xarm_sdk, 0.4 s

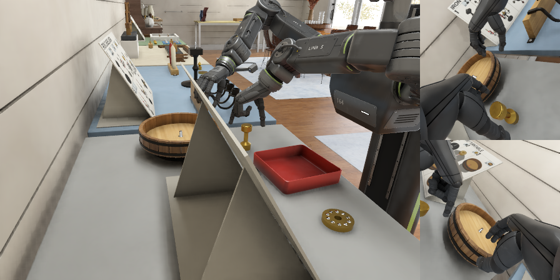R 555 -84 104, 27 21 -94, 74 58 34, 36, tips 13 16 104, 18 64 105, 4 65 105, -10 65 102, -23 67 92. L 480 31 81, -1 0 -100, -91 42 0, 51, tips 12 4 105, 12 -83 106, 5 -36 62, -9 -34 55, -18 -33 50. Base. Camera 758 753 366, -22 -89 -41, -97 23 1
right.set_servo_cartesian([555.5, -84.0, 103.8, 160.3, 0.0, 128.1])
right.set_gripper_position(376)
right.move_thumb(12.7, 16.3, 104.3)
right.move_index(18.0, 63.8, 105.5)
right.move_middle(3.7, 65.3, 105.2)
right.move_ring(-10.5, 65.1, 102.3)
right.move_little(-22.9, 66.7, 91.8)
left.set_servo_cartesian([480.4, 31.3, 81.3, 179.7, -0.1, -114.9])
left.set_gripper_position(538)
left.move_thumb(12.4, 4.0, 104.7)
left.move_index(12.4, -83.0, 105.6)
left.move_middle(5.2, -36.4, 62.3)
left.move_ring(-8.7, -34.1, 55.4)
left.move_little(-17.8, -32.6, 50.0)
base.move(0.0, 0.0, 0.0)

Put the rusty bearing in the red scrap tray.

right.set_servo_cartesian([566.4, -75.4, 92.1, 160.3, 0.1, 128.1])
right.set_gripper_position(391)
right.move_thumb(12.6, 14.3, 104.5)
right.move_index(18.0, 64.2, 105.2)
right.move_middle(3.7, 65.1, 104.9)
right.move_ring(-10.5, 64.6, 102.3)
right.move_little(-22.9, 65.9, 91.8)
left.set_servo_cartesian([480.8, 32.1, 106.9, 179.6, -0.1, -114.8])
left.set_gripper_position(539)
left.move_thumb(12.5, 3.8, 104.7)
left.move_index(12.5, -82.2, 105.7)
left.move_middle(5.2, -36.3, 61.8)
left.move_ring(-8.7, -34.1, 55.5)
left.move_little(-17.6, -32.7, 50.1)
base.move(-0.1, -0.1, 0.0)
